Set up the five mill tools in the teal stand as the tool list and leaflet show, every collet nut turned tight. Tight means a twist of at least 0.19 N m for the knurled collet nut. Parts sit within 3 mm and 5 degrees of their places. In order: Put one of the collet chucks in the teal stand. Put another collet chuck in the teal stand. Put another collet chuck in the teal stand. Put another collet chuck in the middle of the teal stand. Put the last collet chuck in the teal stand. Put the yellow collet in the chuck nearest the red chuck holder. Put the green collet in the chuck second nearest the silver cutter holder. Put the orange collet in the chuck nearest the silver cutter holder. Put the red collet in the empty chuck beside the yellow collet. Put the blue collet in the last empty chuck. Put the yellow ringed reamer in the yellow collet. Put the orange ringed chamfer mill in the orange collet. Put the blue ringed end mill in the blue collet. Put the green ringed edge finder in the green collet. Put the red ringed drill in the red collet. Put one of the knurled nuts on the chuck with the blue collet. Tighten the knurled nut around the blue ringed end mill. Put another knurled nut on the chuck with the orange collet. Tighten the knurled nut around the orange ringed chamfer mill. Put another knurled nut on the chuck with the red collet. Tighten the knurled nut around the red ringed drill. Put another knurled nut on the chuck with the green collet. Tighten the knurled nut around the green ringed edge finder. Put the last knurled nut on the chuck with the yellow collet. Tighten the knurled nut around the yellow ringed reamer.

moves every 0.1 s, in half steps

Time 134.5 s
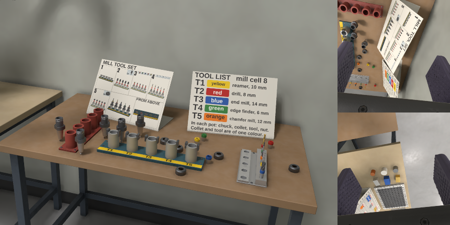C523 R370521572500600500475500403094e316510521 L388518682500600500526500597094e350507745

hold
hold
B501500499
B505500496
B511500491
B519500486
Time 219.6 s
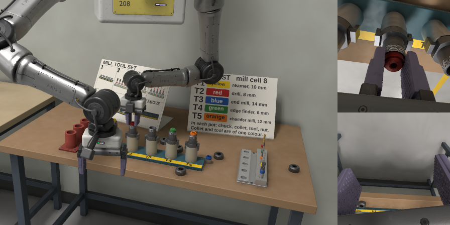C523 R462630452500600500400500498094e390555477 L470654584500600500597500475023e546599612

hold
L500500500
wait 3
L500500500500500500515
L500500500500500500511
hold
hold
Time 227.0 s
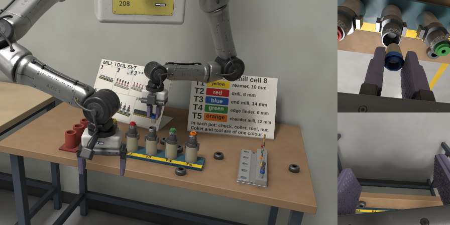C523 R462630452500600500400500498094e390555477 L491644578501600500597499474023e566594609

L494526501
L499510498
hold
hold
L500512500
L501524497
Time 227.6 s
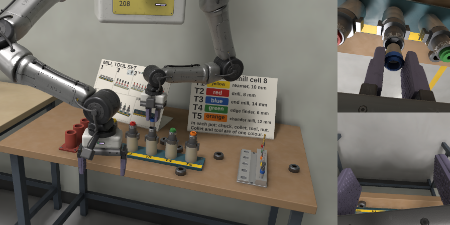C523 R462630452500600500400500498094e390555477 L490646578501600500597499475023e565595610

L501532497
L500530500
L498526501
L500520500
hold
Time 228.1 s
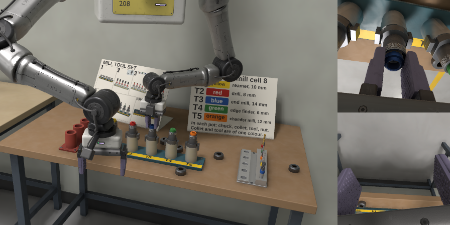C523 R462630452500600500400500498094e390555477 L490654578501600500597499475023e564595609

hold
L500502500500500500514
L500502500500500500511
hold
hold
hold
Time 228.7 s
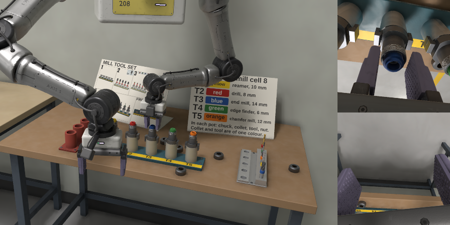C523 R462630452500600500400500498094e390555477 L490655578501600500597499475034e564595609

hold
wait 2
R478500494 L503478501
R454500487 L512460498500500500503
R422500480 L545458491e549480498
R410500475 L582470484e578466493
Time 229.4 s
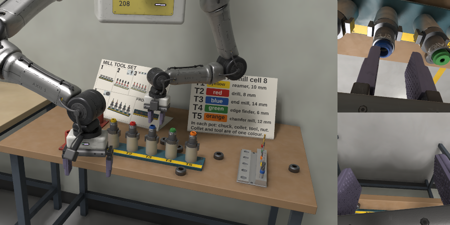C523 R450630449500600500400500498094e383553479 L496647577501600500597499475034e568593609

R420500476 L611486477e597450494
R445500483 L618500477e598440495
R470500492 L622506477e597434494
R491500496 L621508475e590430493
L620508476e583426492
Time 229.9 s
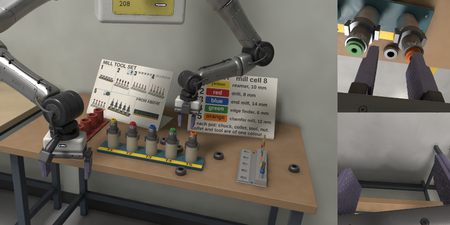C523 R440630446501600500400501498094e375550482 L527648571501600500597499475037e593578607

L620508476
L620506476
L620506476
L620506476501500502500
L620506476
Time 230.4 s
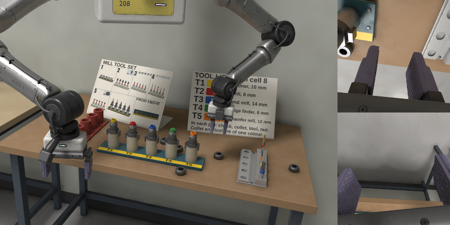C523 R440630446500600500400500498094e375550482 L559649564500600500597500475037e610558606

L621506475
L620506476
L620506476
L618508477
L614516478
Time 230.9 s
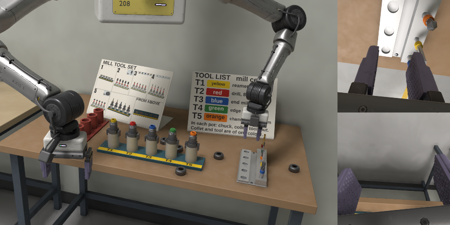C523 R440630446500600500400500498094e375550482 L590651558500600500597500475037e618544604

L598526479
L562536488
L527540494
L504528500
hold
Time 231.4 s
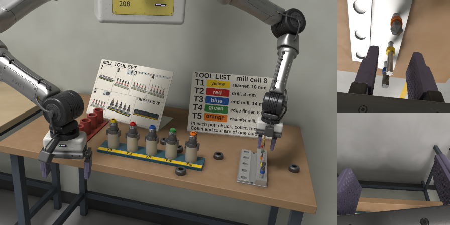C523 R440630446500600500400500498094e375550482 L601659556500600500597500475037e617547602

hold
L498500501
L497504499
L496516489
L493528476498498501500
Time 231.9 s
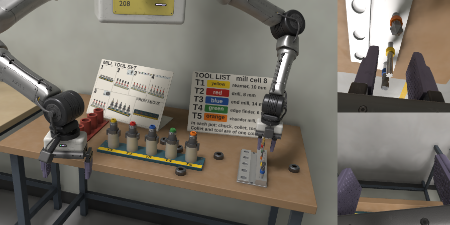C523 R440631446500600500400500498094e375550482 L601661554500600500597500475037e616548601

L490540469
L491546468
L494544478
L496538489499500498500e486530478
L500534496e488524484
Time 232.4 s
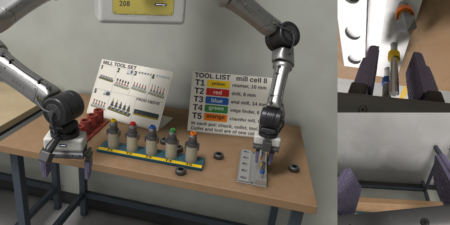C523 R440630446500600500400500498094e375550482 L599672549500600499597500476037e612559596

L501530497
L500520500
hold
L500500500
L500498500500500500470
hold
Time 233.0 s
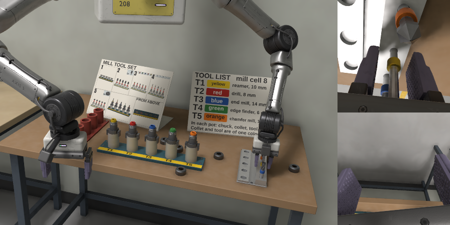C523 R440630446500600500400500498094e375550482 L599675549500600499597500476037e610562594

L500500500
hold
hold
hold
hold
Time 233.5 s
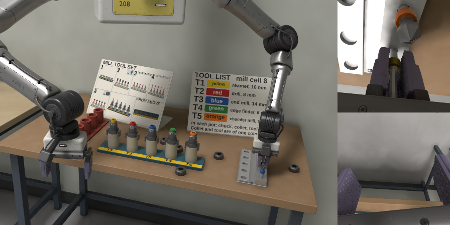C523 R440630446500600500400500498094e375550482 L599675549500600499597500476015e610562594

hold
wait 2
L500476500
L500448500
L497414502
L489392504
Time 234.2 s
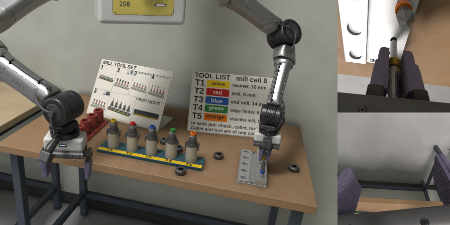C523 R440630446500600500400500498094e375550482 L599666549500600499597500476015e614555597

L470380508
L452386513
L425404521
L406422525
L388446529
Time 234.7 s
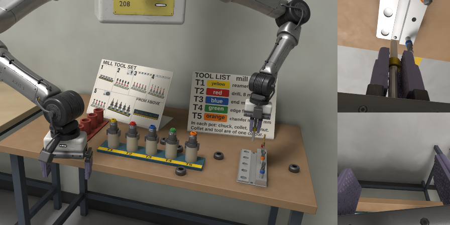C523 R440630446500600500400500498094e375550482 L587640552500600499597499476015e620538603

L380468531
L374486534
L372496533
L372500533
L374502534e450592496
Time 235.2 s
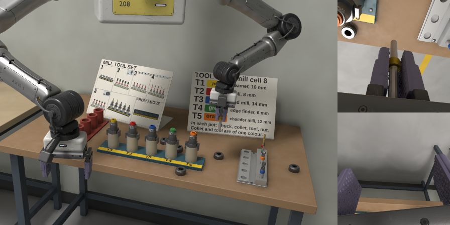C523 R440630446500600500400500498094e375550482 L555634560500600499597500476015e613554604

L374502534
L373500532
L373500532
L374500534
L374500534
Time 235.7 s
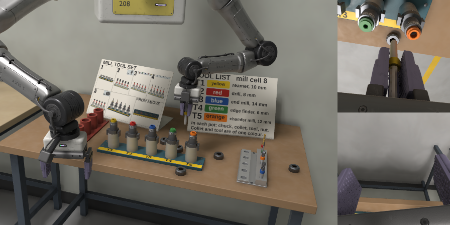C523 R440630446500600500400500498094e375550482 L519634570500600499597500476015e593579605

L374500534e392578503
L374500534
L376500533
L374500534
L374500534e380540508
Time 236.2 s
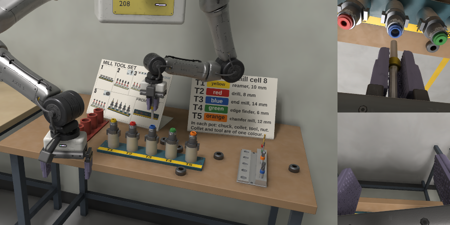C523 R440630446500600500400500498094e375550482 L486634579500600499597500476015e562596607

L374500534e383530504
L374500534
L378500532
L388504529
L422518521
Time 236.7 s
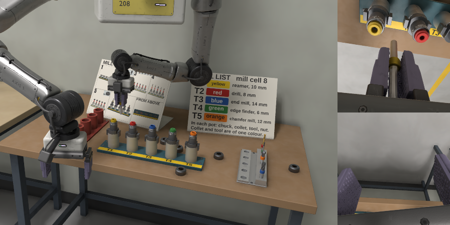C523 R440630446500600500400500498094e375550482 L454635587501600499597499476015e532601609

L460532511
L490526503
hold
hold
hold
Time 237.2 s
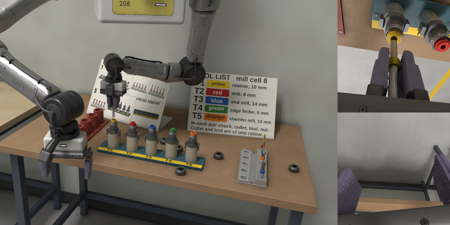C523 R440630446500600500400500498094e375550482 L449639589500600499597500476015e528601609

L502506499
L500512500
L500514500e504502491
L500514500
L502516499
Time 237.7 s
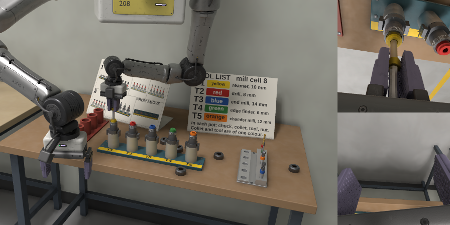C523 R440630446500600500400500498094e375550482 L449642588500600499597500476015e528601608

L501520502
L500524500
L500528500
L500528500
L500526500
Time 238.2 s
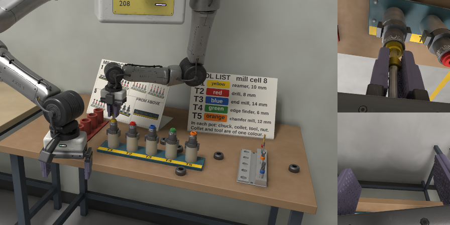C523 R440630446500600500400500498094e375550482 L449649589500600499597500476015e528601608

L500514500
L500504500
hold
hold
L500500500
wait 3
L500500500500500500515
L500500500500500500511
hold
hold
